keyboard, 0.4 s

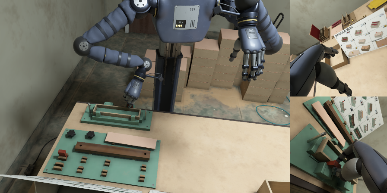R -51 830 908, -35 94 -2, -16 -8 -98, 3, tips 15 33 124, 16 57 125, 6 45 63, -10 43 56, -22 42 51. L 338 439 683, 0 100 0, -14 0 99, 96, tips 15 12 123, 21 -106 124, 4 -106 125, -13 -107 122, -28 -104 102. Base. Camera 902, 2 65 76, 100 -3 0

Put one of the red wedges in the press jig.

R> f1 w1 x3
